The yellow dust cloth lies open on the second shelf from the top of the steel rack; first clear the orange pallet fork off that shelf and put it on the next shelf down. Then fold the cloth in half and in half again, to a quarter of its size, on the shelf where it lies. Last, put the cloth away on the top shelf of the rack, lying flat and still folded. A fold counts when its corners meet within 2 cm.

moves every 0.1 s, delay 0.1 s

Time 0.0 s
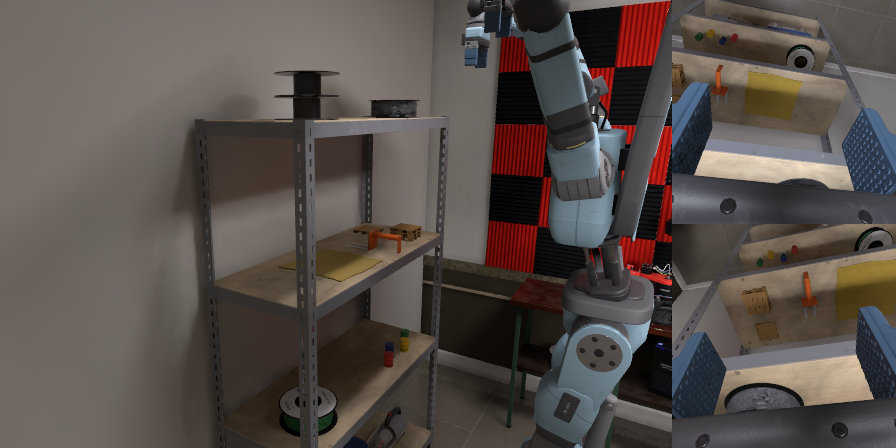C513 R615464658500600500445500417094e702445698 L606450584500600500445500417094e598451496

hold
R500502500 L500502500
R500506500e500506500 L500506500e500506500
R500512500e500513499 L500512500e500513500
R500518500e500519500 L500518500e500519500
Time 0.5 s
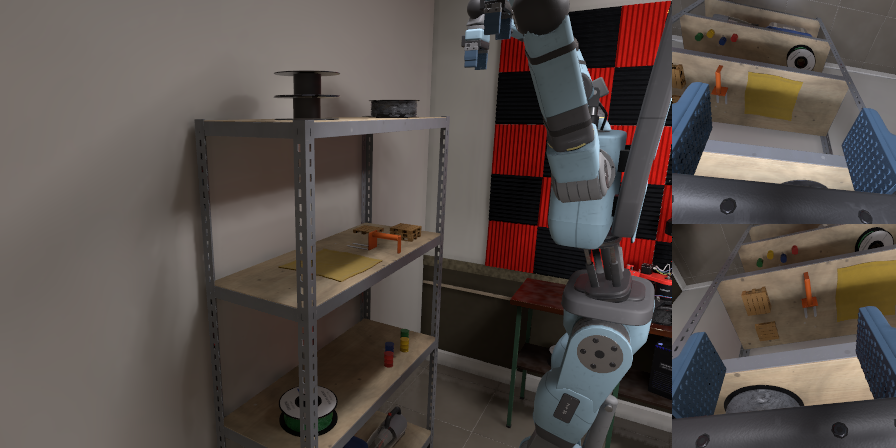C513 R615467658500600500445500417094e702448698 L607453584500600500445500417094e597454496

R500523500e500521501 L499523500e499521499
R500526500e500522502 L499526500e498522498
R500523500e500521501 L500523500e499521499
R500520500e500520500 L500520500e500520500
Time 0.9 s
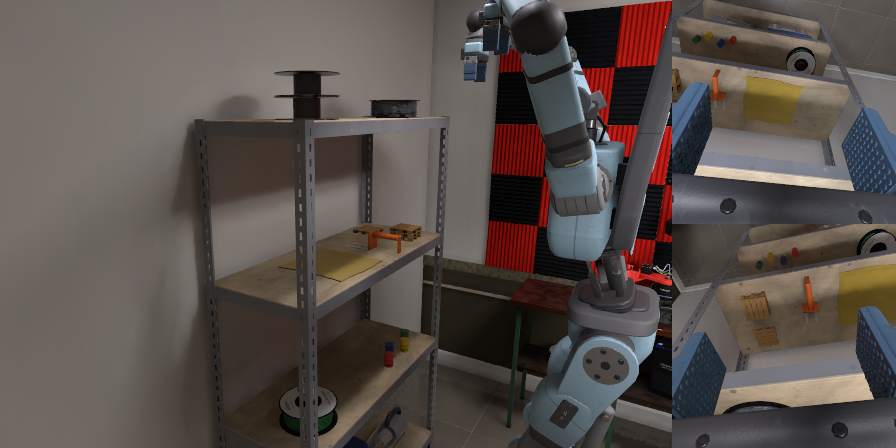C513 R615478658500600500445500417094e703457699 L606464584500600500445500417094e597463496

R500519500e500520500 L501519500e500520500
R500520500e500520500 L501520500e500520500
R500521500e500520500 L500521500e500520500
R500519500e500520500 L499519500e500520500
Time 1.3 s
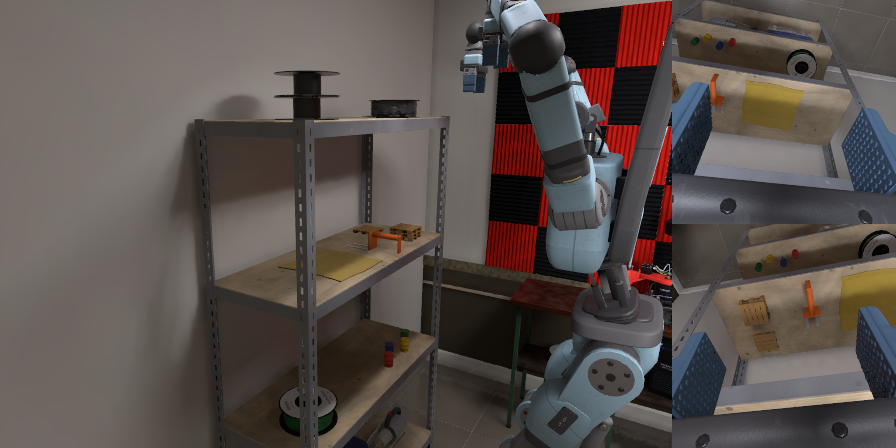C513 R615487658500600500445500417094e703466699 L607473584500600500445500417094e597472495

R500518500e500520500 L499518500e500520501
R500521500e500520500 L500520500e500520500
R500521500e500520500 L501520500e500520500
R500519500e500520500 L500520500e500520500
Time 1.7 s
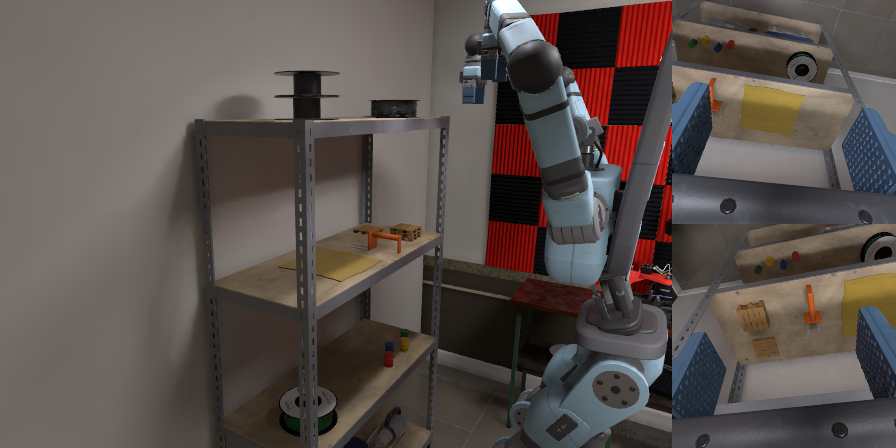C513 R615495658500600500445500417094e703475699 L607482584500600500445500417094e597481496

R500519500e500520500 L500520500e500520500
R500519500e500520500 L500519500e500520500
R500517500e500520499 L500517500e501519501
R500513500e500518497 L500513500e503517502
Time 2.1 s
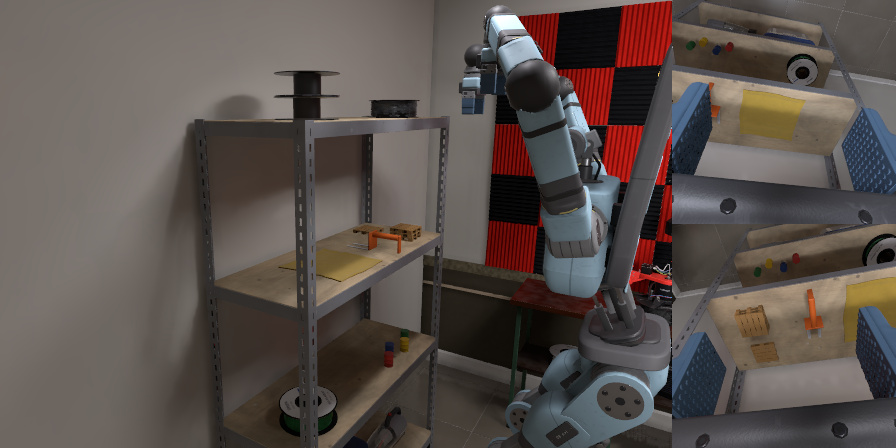C513 R615504658500600500445500417094e702484699 L606490584500600500445500417094e597490496

R500507500e500511497 L500507500e502510502
hold
hold
hold
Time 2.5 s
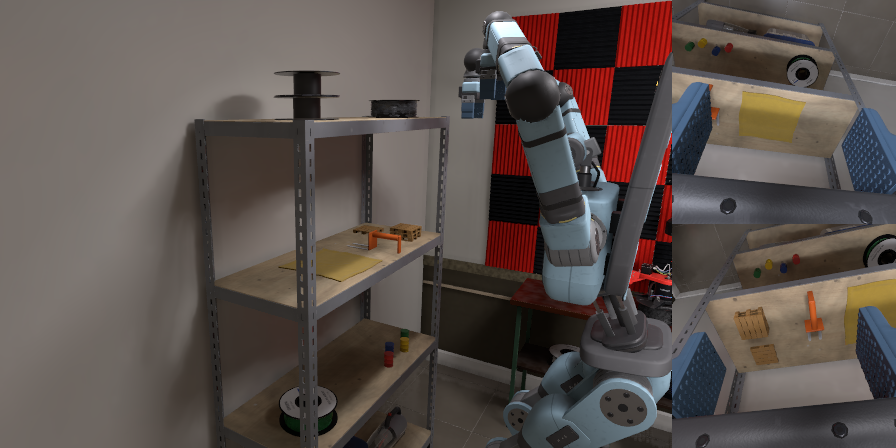C513 R615505658500600500445500417094e702486698 L607492584500600500445500417094e598492496

R500501500 L500501500
hold
L498506504500500501471e493503503
L493516512501500502500e479508509
L488527521502500502500e469513514
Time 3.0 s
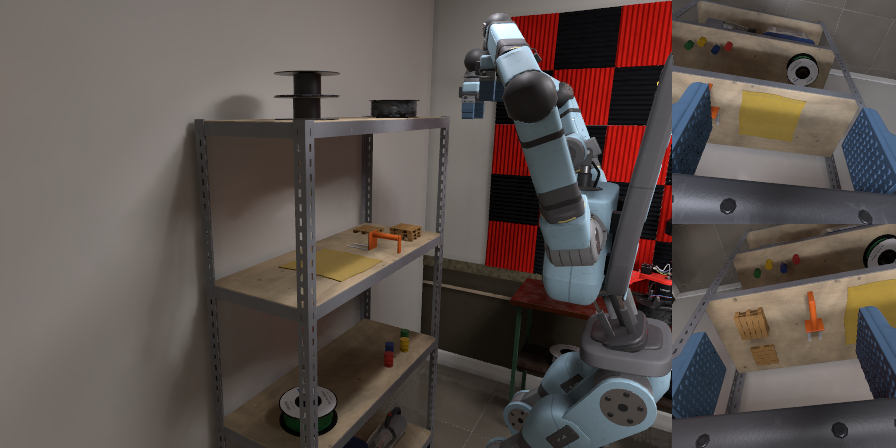C513 R615505658500600500445500417094e703486698 L606495586498600501445500417079e593494498

L483535528503500503500e473512515
L482539531503500504500e482508513
L483539531503500504500e486505513
L484539531503500505500e487505514
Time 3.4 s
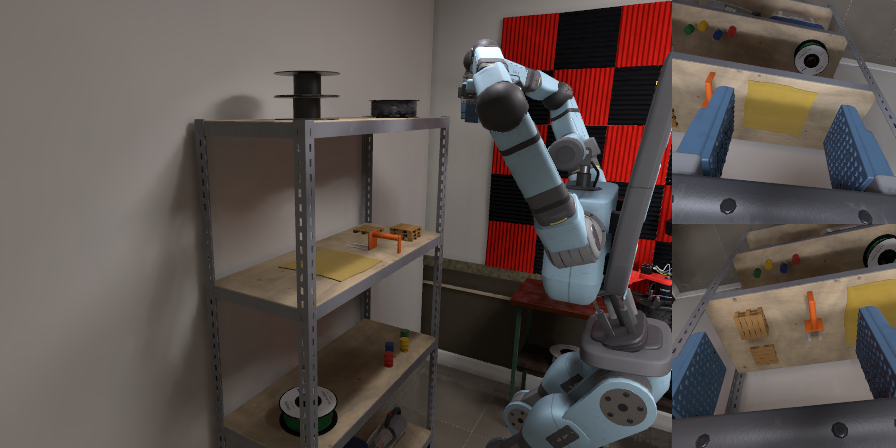C513 R614505658500600500445500417094e702486698 L598511599493600505445500416065e584498504

L484540531503500505500e488504516
L482540532503500504500e489504517
L481540532503500504500e488504519
L482540532503500505500e488505520
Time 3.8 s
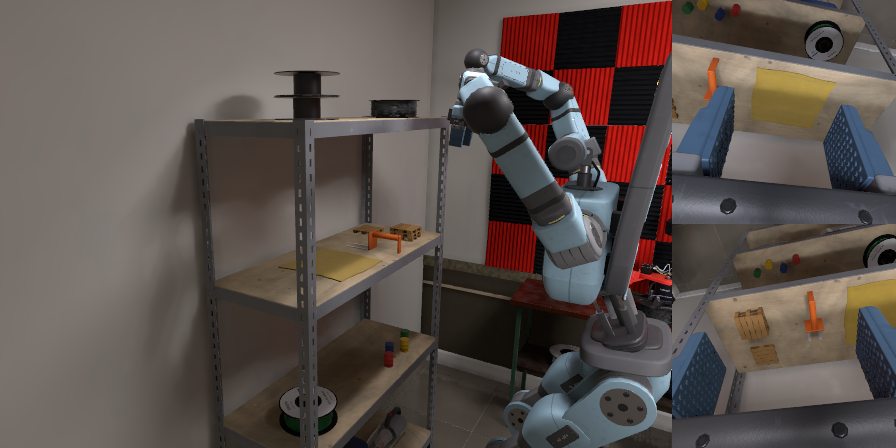C513 R615505658500600500445500417094e703486698 L590529613486599508445500416065e579500512

L483539532504500505500e489504522
L482538532504500504500e490505523
L482538533503500504500e490505526
L481539534503500505500e491505529
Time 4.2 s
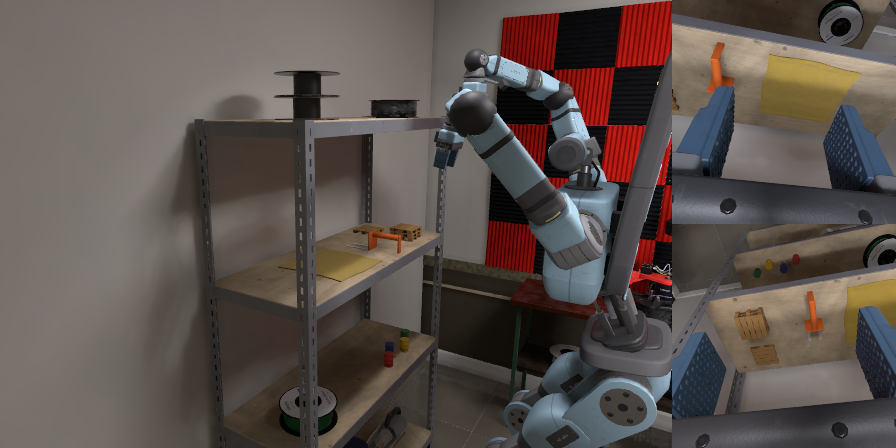C513 R615505658500600500445500417094e703486698 L582546627480597513445500417065e574502523

L481537534503500505500e491506529
L481536534503499505500e492507531
L481536535504499505500e493508533
L481536536504499504500e493509534
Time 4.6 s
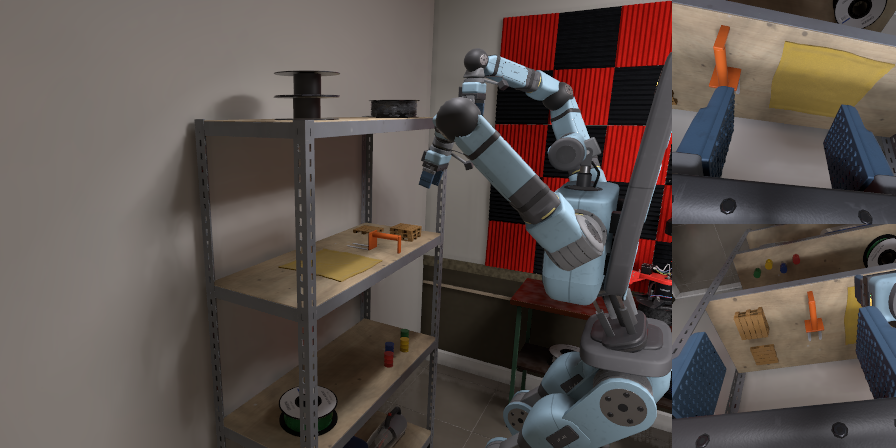C513 R615505658500600500445500417094e702486698 L574562643473595517446500416065e570505537

L480535536503499504500e494510535
L480534536503500505500e495511536
L480534537503500505500e496513536
L479533537503499505500e497515537
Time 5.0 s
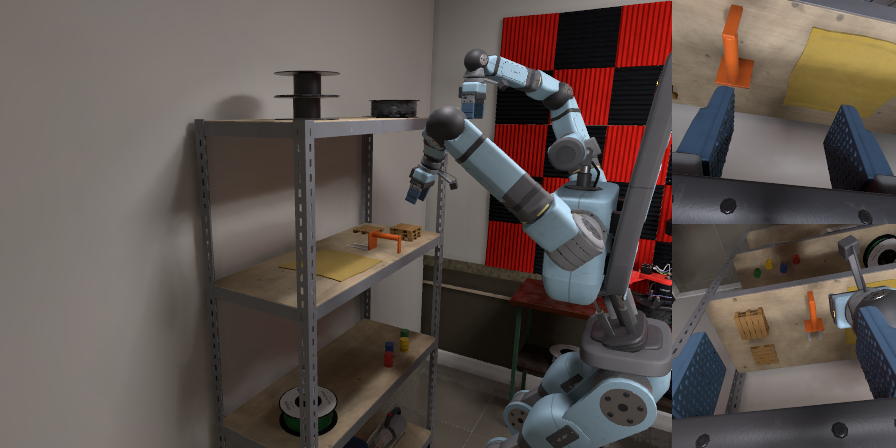C513 R615505658500600500445500417094e702486698 L566578659467592521446499416065e568510553

L479532538504499505500e498517538
L479532539504499505500e498519538
L479531539503499505500e500520538
L479530538503499504500e501522538
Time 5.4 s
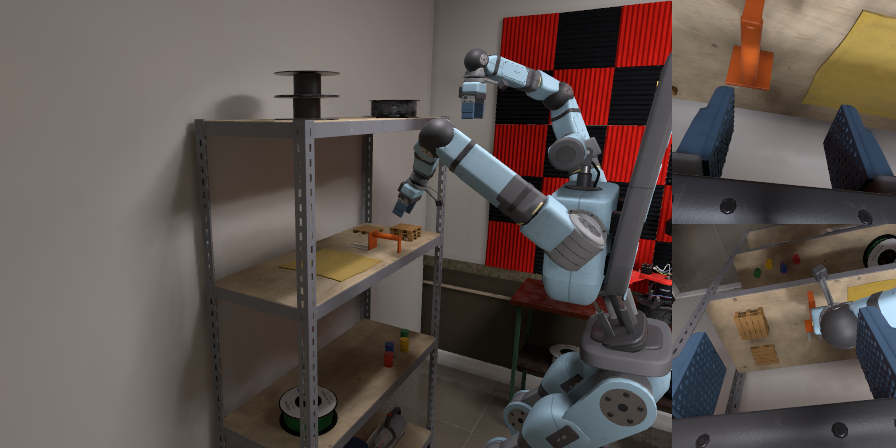C513 R615505658500600500445500417094e703486698 L557592675460589524447500415065e567519570

L480529538503499504500
L482525533503499504500
L486519526503499504500
L491511516
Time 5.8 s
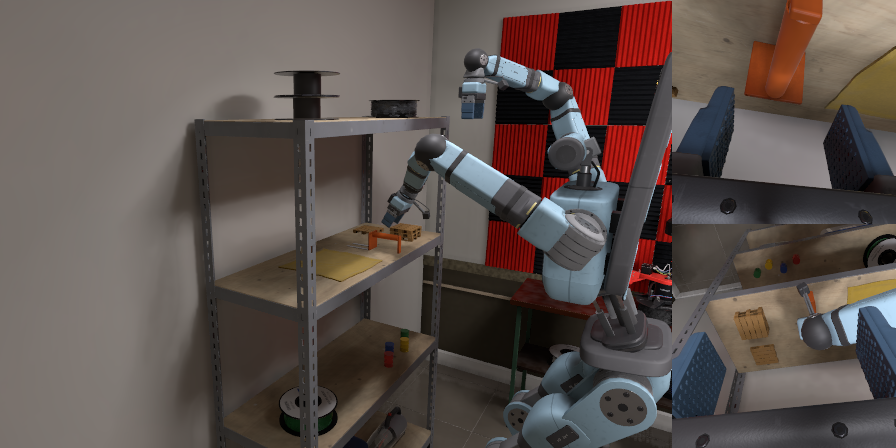C513 R615506658500600500445500417094e703486698 L549604690456586527448500414065e567529584

L496504507
hold
hold
hold
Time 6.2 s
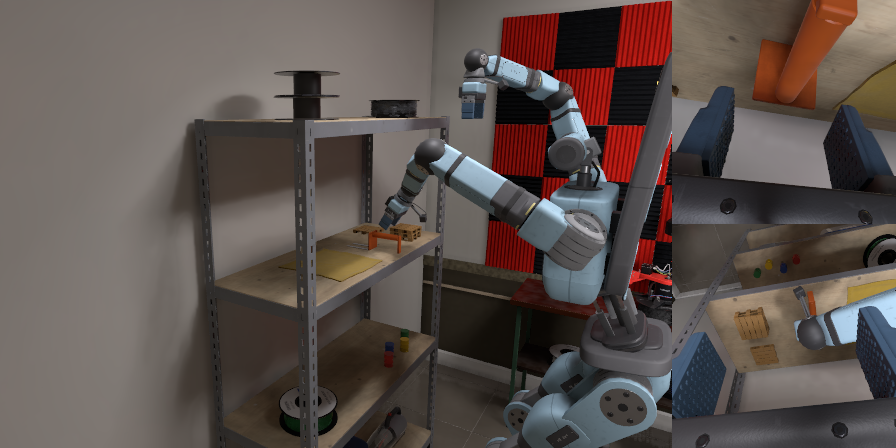C513 R615505658500600500445500417094e703486698 L548605691455585527449500414065e568530585

L495511501
L491521501500501501500
L490526502
L490526502500501500500
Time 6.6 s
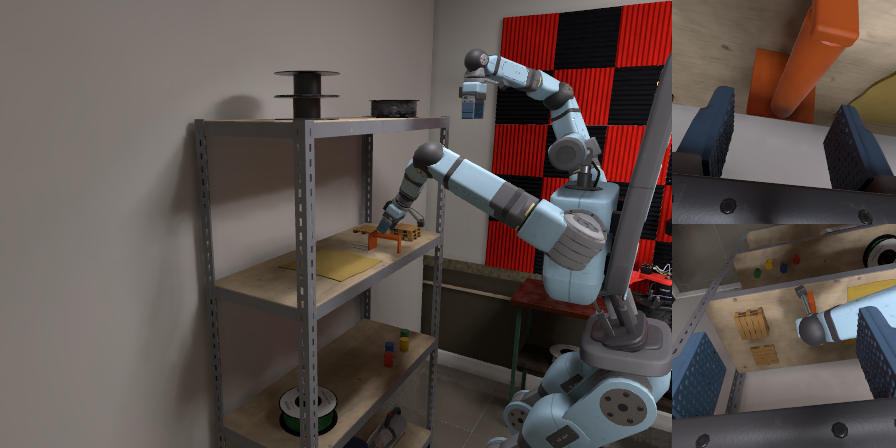C513 R615505658500600500445500417094e703486698 L545612692454585528448500415065e566534587

L491525501
L492521501500501500500
L496512501e495511501
L499504500
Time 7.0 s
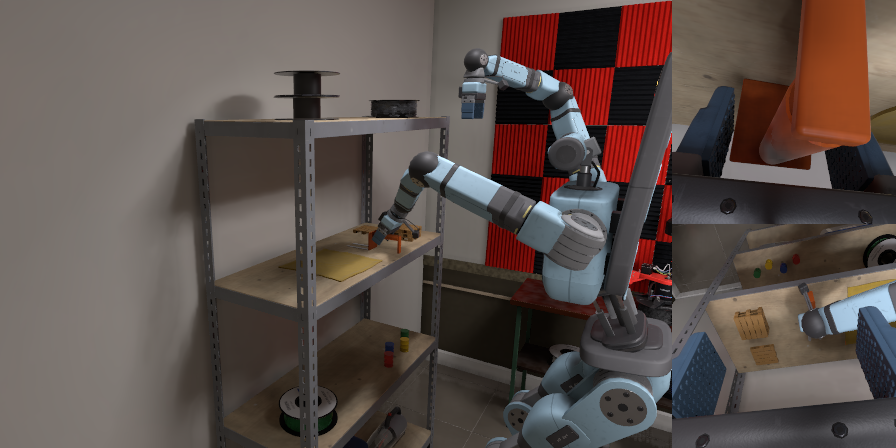C513 R615505658500600500445500417094e703486698 L542621692455585528447500415065e564541588

hold
hold
L500500500500500500460
L500500500500500500460
L500500500500500500460
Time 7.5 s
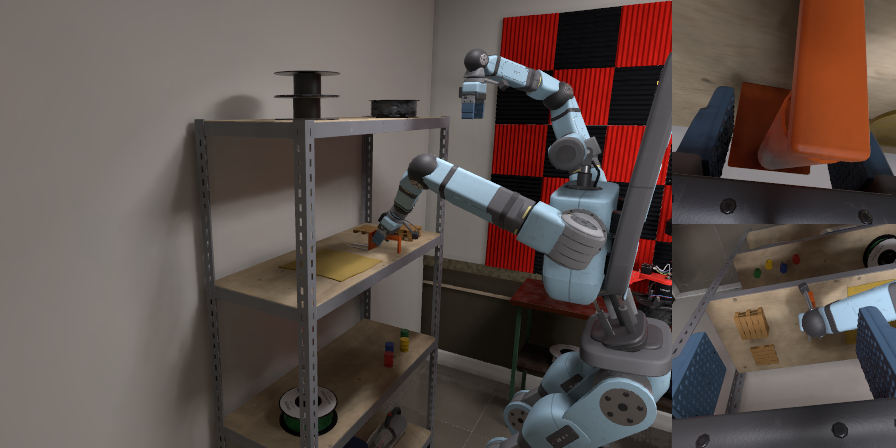C513 R615505658500600500445500417094e703486698 L542621692455585528447500415055e564541588

L500500500500500500460
L500500500500500500475
hold
hold
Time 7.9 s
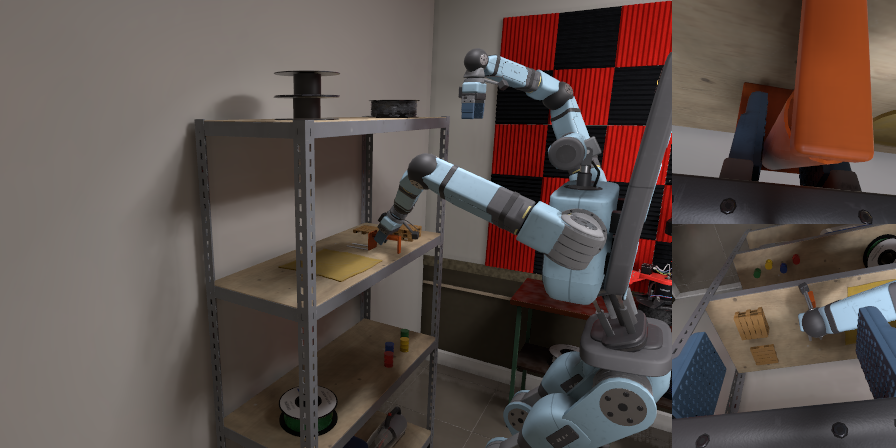C513 R615505658500600500445500417094e703486698 L542621692455585528447500415022e564541588

hold
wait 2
L501486500500501500500
L504473498500502500500
L512467492500507500500
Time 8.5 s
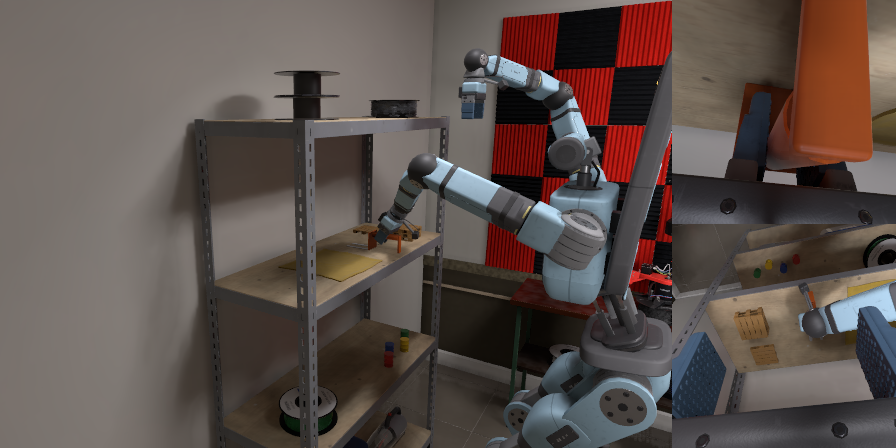C513 R614506658500600500445500417094e703486698 L542617692455585529446500416022e564538586

L521471485500512500500
L527481481500516500500
L529492479500518500500
L530498479500518500500e494489474
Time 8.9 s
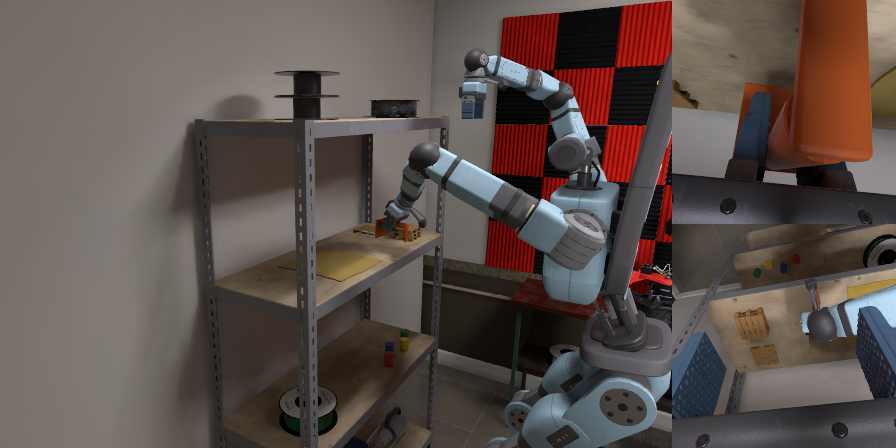C513 R615505658500600500445500417094e703486698 L552607686461584537431500428022e561530575

L530499479500518499500e495491475
L531498478499519500500
L531497478500519500500
L531498478500519499500
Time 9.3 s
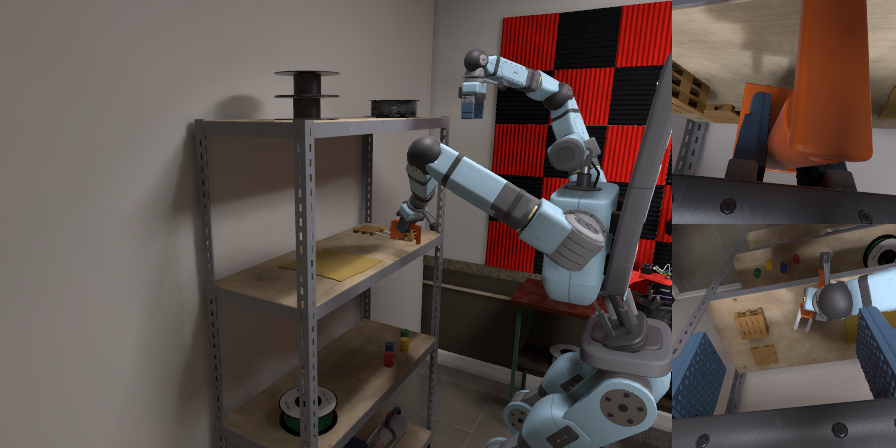C513 R615505658500600500445500417094e702487698 L566606676473585546413499450022e559527564

L531499477500518499500
L531499477500518500500e495498480
L531499478500519500500e496498481
L531500478499519500500e495501482
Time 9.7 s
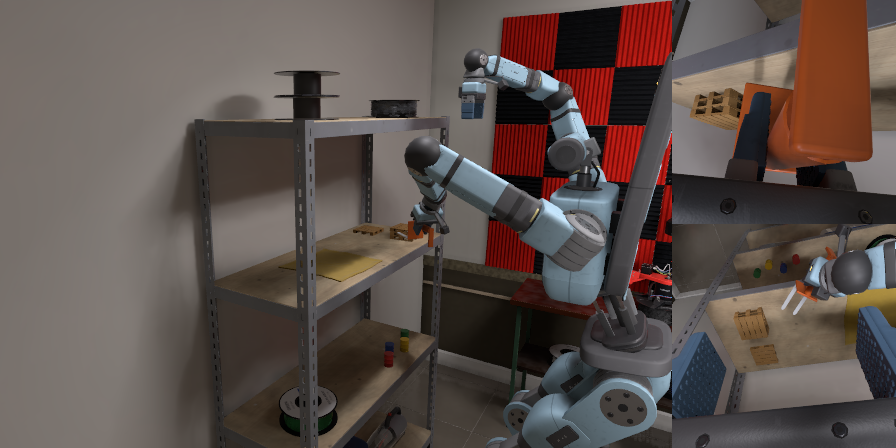C513 R615505658500600500445500417094e702486698 L579605666487584552403500476022e556526554

L529505477499518500500e494505484
L525519478500516499500e492510489
L518534480500513499500
L507545486500508500500
